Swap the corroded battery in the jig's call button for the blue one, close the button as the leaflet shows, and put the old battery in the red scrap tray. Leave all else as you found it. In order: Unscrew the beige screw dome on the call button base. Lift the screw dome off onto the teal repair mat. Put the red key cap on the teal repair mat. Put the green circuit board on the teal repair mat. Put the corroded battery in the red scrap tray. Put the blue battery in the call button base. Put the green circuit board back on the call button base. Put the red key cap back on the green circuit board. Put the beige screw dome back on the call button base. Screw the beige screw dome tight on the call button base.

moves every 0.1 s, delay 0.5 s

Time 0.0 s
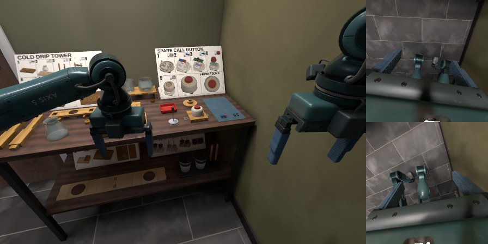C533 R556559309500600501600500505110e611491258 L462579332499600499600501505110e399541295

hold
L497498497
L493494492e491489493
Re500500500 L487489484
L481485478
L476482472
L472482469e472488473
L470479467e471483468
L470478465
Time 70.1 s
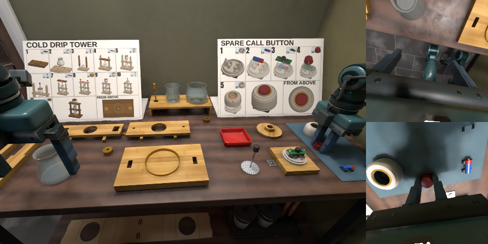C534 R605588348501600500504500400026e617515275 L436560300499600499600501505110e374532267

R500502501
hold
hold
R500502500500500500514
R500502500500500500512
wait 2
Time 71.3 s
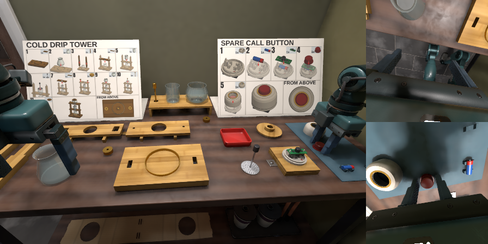C534 R605589348501600500504500400038e617516276 L436560300499600499600501505110e374532267

R494477498
R488478495
R483481492
R480484491
R479486490
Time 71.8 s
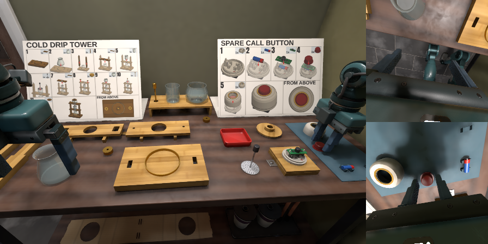C534 R604584348501600500504500400038e617514275 L436560300499600499600501505110e374532267

R478492489
R476498487
R476501485e502498496
R475501485
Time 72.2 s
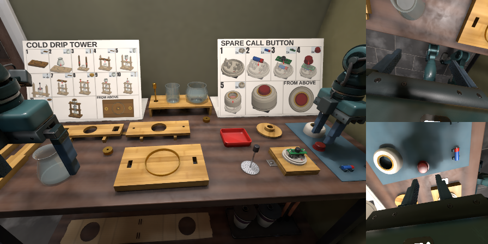C534 R598576345501600501504501400038e616510272 L436560300499600499600501505110e374532267

R475500486
R475499488
R480498490
R486499493
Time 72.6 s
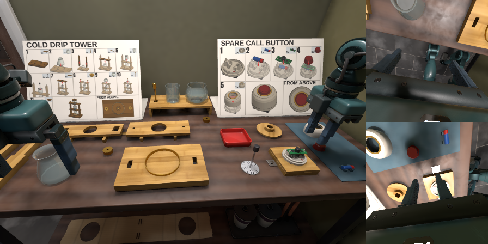C534 R588574339501600501504501400038e616507271 L436560300499600499600501505110e374532267

R492500497
R497500499
hold
hold
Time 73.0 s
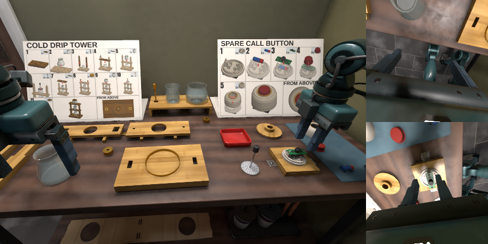C534 R578574334501600501504500400038e615506270 L436560300499600499600501505110e374532267

hold
R500502500500500500497
R500504500500500500495
R501507500500500500496
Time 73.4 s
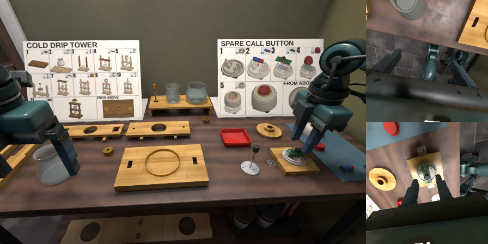C534 R576574333501600500504500400038e614505270 L436560300499600499600501505110e374532267

R501509500500500500495
R501509500500500500495
R500508500500500500496
R500507500
R500505500
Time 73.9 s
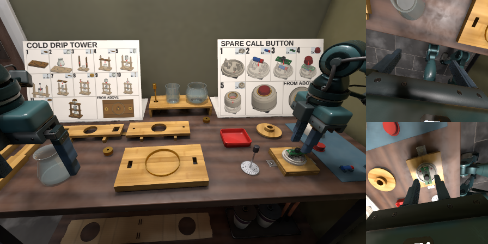C534 R576575333501600500504500400031e615505270 L436560300499600499600501505110e374532267

R500503500
hold
hold
hold
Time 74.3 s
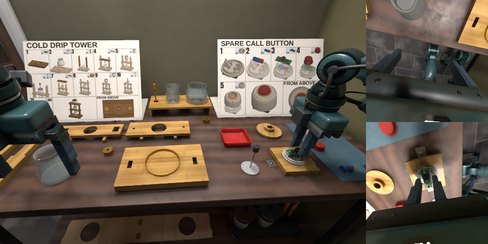C534 R577579333501600500504500400024e615506271 L436560300499600499600501505110e374532267

R500500500500500500494
hold
R500500500500500500494
R500500500500500500494
hold
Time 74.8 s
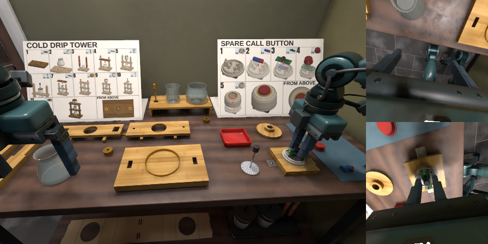C534 R577580333501600500504500400024e615507271 L436560300499600499600501505110e374532267

R500500500500500500494
R500500500500500500495
R500500500500500500496
hold
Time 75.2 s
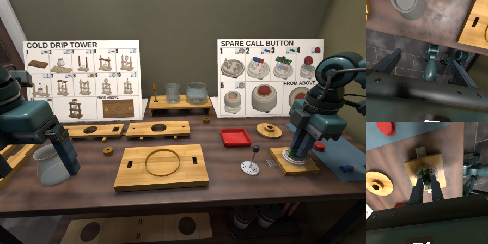C534 R577580333501600500504500400017e615507271 L436560300499600499600501505110e374532267

R500500500500500500496
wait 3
R500498500
R501497500
R500496500
R500497500
R500497500
R500497500
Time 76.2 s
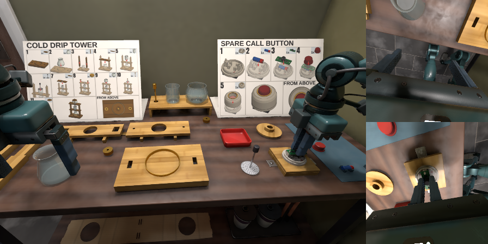C534 R577579333501600500504500400012e615506271 L436560300499600499600501505110e374532267

R500496500
R499497500
R499498500
hold
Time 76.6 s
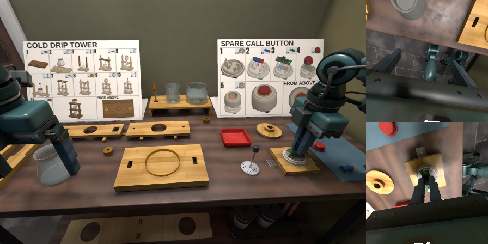C534 R577578333501600501504500400012e615506271 L436560300499600499600501505110e374532267

R500499500
hold
hold
R501496500
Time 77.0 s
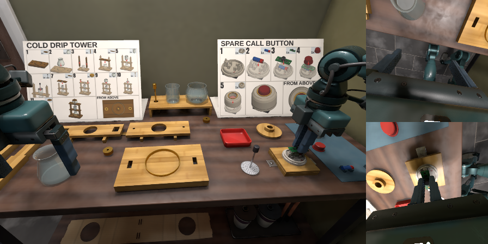C534 R577577333501600501504500400012e615506271 L436560300499600499600501505110e374532267

R504492500
R513493502
R522499503
R527502504e510511494
R528502504
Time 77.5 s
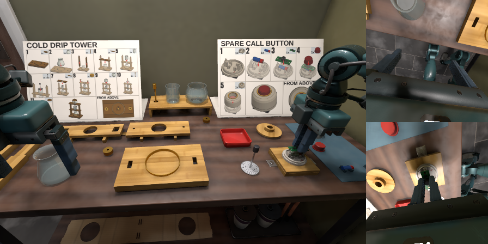C534 R577576333501600500504500400012e615505271 L436560300499600499600501505110e374532267

R529502504
R529502505
R528502505
R527504504
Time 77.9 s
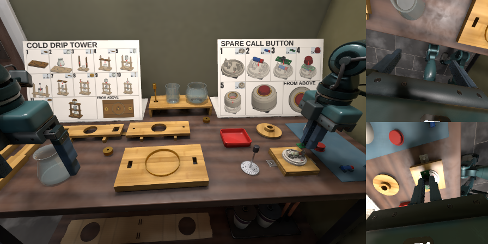C534 R584575334501600501504500400012e617508268 L436560300499600499600501505110e374532267

R527507504
R526510504
R525512504
R525513504
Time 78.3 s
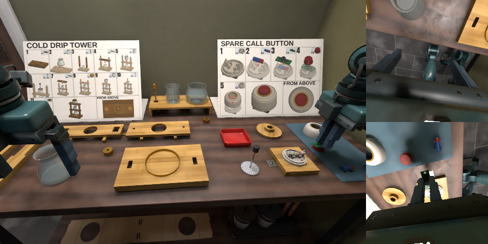C534 R596575336501600500504500400012e620511266 L436561300499600499600501505110e374532267

R523514504
R519516503
R511516501
R504514500
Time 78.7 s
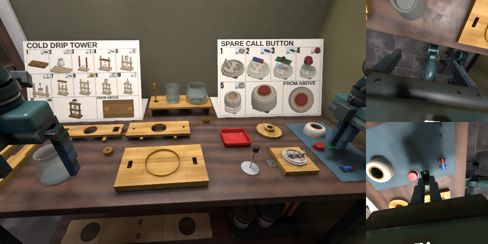C534 R607579338501600500504500400012e622515265 L436561300499600499600501505110e374532267

R500509500
hold
hold
hold
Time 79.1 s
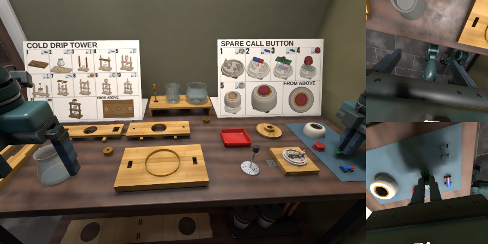C534 R615586339501600500504500400012e623517265 L436561300499600499600501505110e374532267

R500500500
R500501500
R500502500
R500502500
R500502500
R500502500
hold
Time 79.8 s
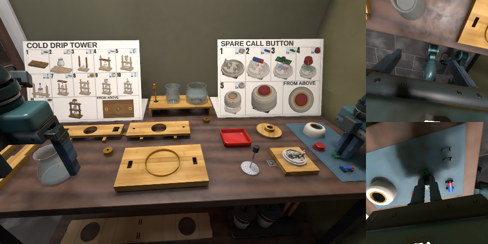C534 R615588339501600501504500400012e623518266 L436561300499600499600501505110e374532267

hold
hold
R499500501500500500514
R499500501500500500512
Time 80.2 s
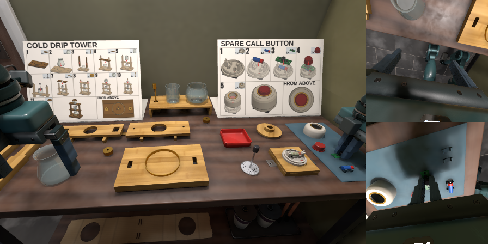C534 R615589339501600500504500400012e623518266 L436561300499600499600501505110e374532267

R500500500
hold
hold
hold
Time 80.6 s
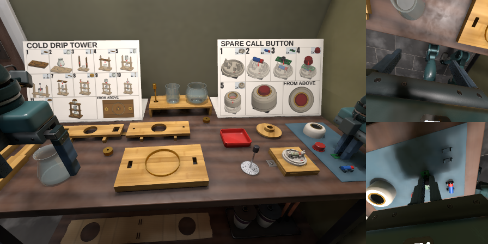C534 R615589339501600500504500400017e623518266 L436561300499600499600501505110e374532267

R500494500
R499487499
R493482499e500497497
R485482498
R478484497
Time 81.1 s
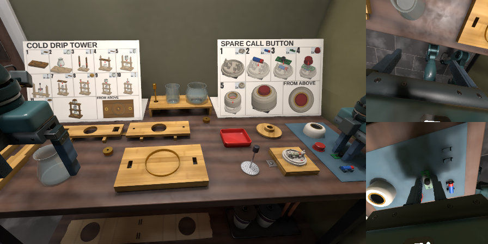C534 R615589339501600500504500400024e623518266 L436561300499600499600501505110e374532267

R474487497
R472488496
R470488496
R469492496
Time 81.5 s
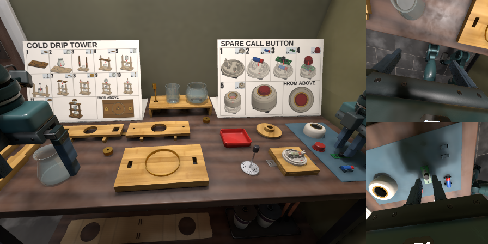C534 R612583339501600501504500400024e623517265 L436561300499600499600501505110e374532267

R469498496
R469501495
R469501495
R469500495
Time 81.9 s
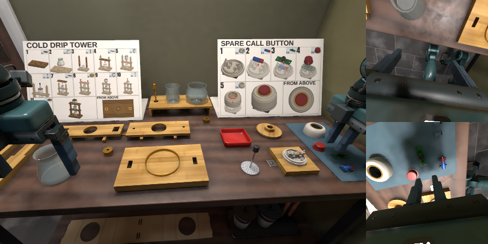C534 R601577337501600501504501400024e621512265 L436560300499600499600501505110e374532267

R470500495e493495508
R476500496
R483500497
R491499498
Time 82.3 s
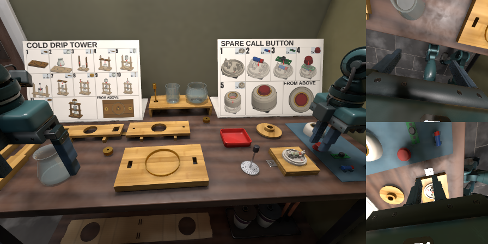C534 R587577335501600501504500400024e618509268 L436560300499600499600501505110e374532267

hold
hold
hold
R500501500500500502500
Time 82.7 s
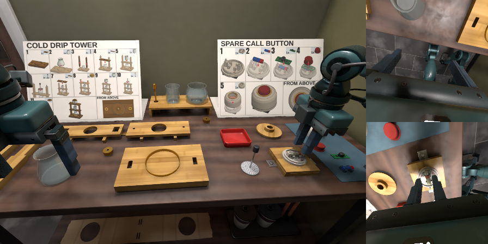C534 R577577333501600500504500400024e615507271 L436561300499600499600501505110e374532267

R500502500500500504503
R500503500500500507500
R500504501499500508494
R500505500499500509500
R499505500500500509495
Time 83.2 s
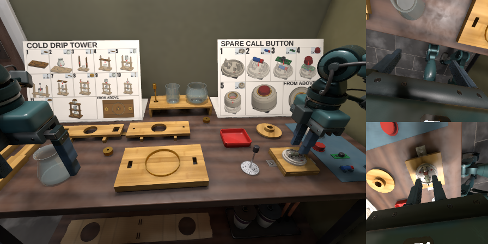C534 R576577333500600500504500400024e615507271 L436561300499600499600501505110e374532267

R498505500500500509500
R498504500500500508500
R499504499500499507500
R500502499500499505500
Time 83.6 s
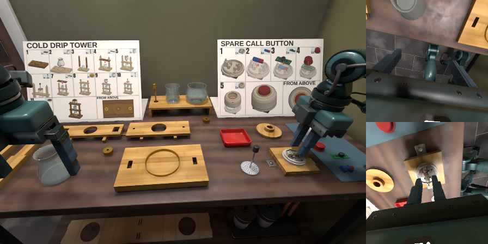C534 R576578333489599500504500400020e618510269 L435561300499600499600501505110e374532267

R500501500499500503500
hold
hold
hold
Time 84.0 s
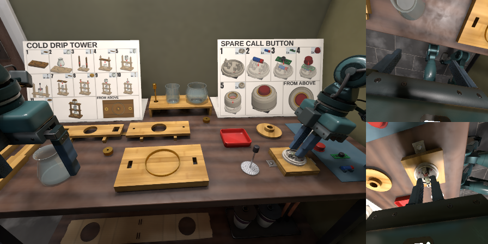C534 R576580333477597500505501400018e621515267 L436561300499600499600501505110e374532267

hold
R500501499
R500502499
R500502500
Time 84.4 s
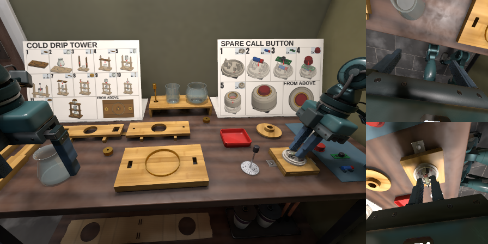C534 R576581333475597499505500400018e622515267 L436561300499600499600501505110e374532267

R500503500
R500503500
R500504500
R500505500
R500506500
hold
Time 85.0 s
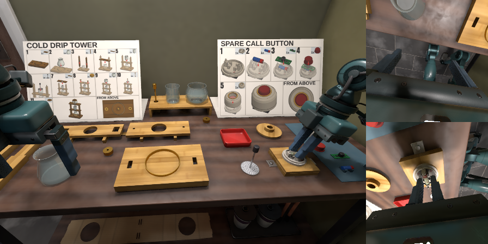C534 R576581333475597499505500400017e622516267 L436561300499600499600501505110e374532267

hold
R500502500
R499499499
R499498500
R498498500
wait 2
R500501500
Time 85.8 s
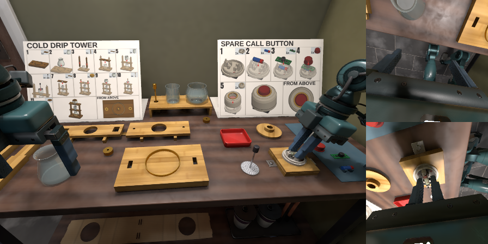C534 R576581333475597499505500400018e622516267 L436561300499600499600501505110e374532267

R500503500
R499503500
R499502500
hold
hold
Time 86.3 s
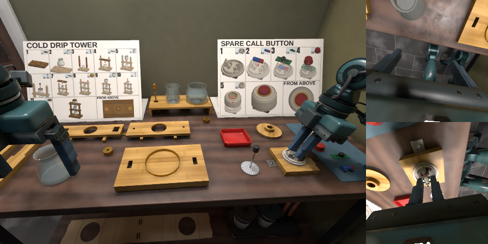C534 R575581333475597499505500400018e621515267 L436560300499600499600501505110e374532267

hold
R500500500500500500494
hold
R500500500500500500495
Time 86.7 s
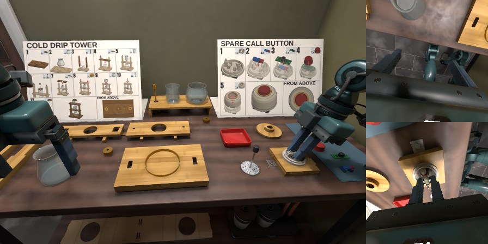C534 R575582333475597499505500400018e621515268 L436560300499600499600501505110e374532267

R500500500500500500497
R500500500500500500497
hold
hold
hold
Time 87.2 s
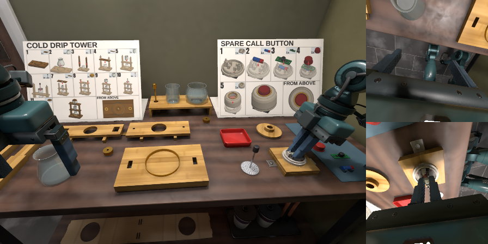C534 R575582333475597499505500400010e621515268 L436561300499600499600501505110e374532267

hold
R501499500
R501498500
R500496500
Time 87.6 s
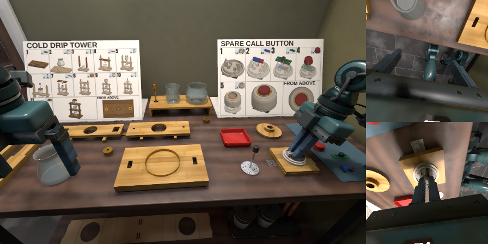C534 R575582333475597499505500400009e621515268 L436561300499600499600501505110e374532267

R500495500
R500495500500500500497
R500496500
R500497500
R500497500
hold
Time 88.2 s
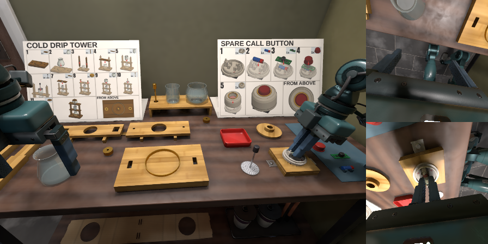C534 R575581333475597499505500400009e621515267 L436560300499600499600501505110e374532267

hold
hold
hold
hold
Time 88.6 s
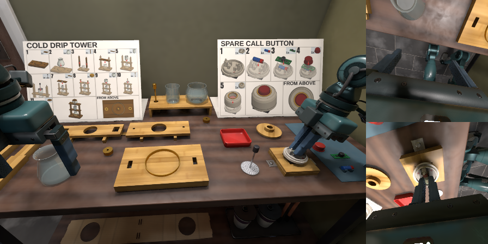C534 R575579333475597499505500400009e621515267 L436561300499600499600501505110e374532267

hold
hold
hold
hold
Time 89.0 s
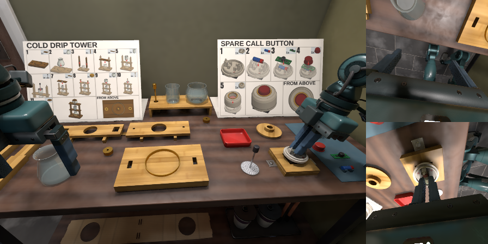C534 R575579333475597499505500400009e621515267 L436561300499600499600501505110e374532267

hold
hold
hold
hold
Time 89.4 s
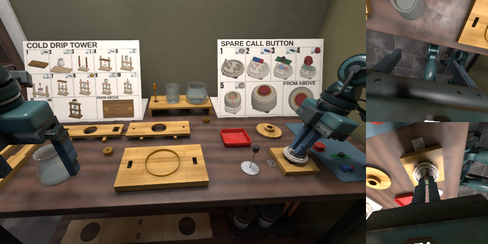C534 R575579333475597499505500400009e621515267 L436561300499600499600501505110e374532267

hold
R500501500
R500502500
R500503500
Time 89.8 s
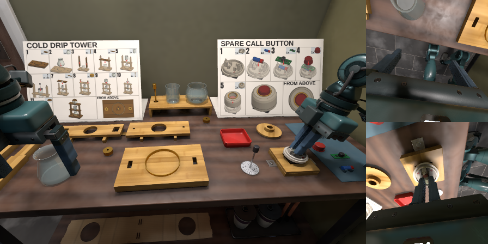C534 R575579333475597499505500400009e621515267 L436561300499600499600501505110e374532267

R500504500
R500504500
R500504500
R500503500
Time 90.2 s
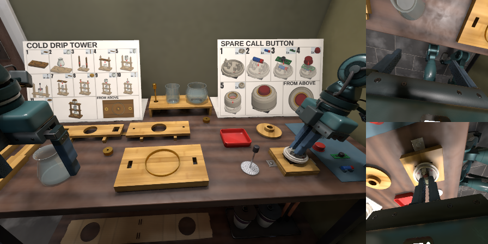C534 R575579333475597499505500400009e621515267 L436561300499600499600501505110e374532267

R500502500
R500501500
hold
hold
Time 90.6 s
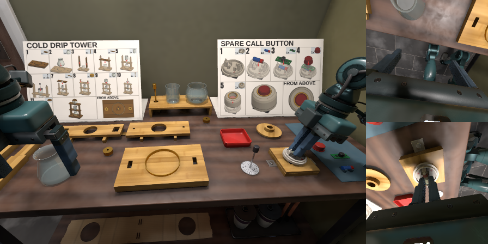C534 R575581333475597499505500400009e621515267 L436561300499600499600501505110e374532267

R500501500500500500506
hold
hold
hold
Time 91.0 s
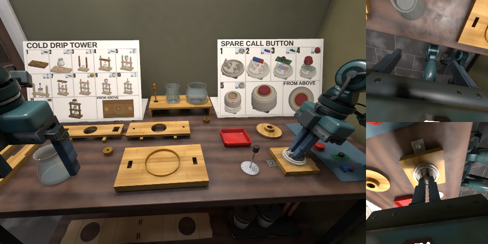C534 R575582333475597499505500400009e621515267 L436561300499600499600501505110e374532267

hold
hold
hold
hold
hold
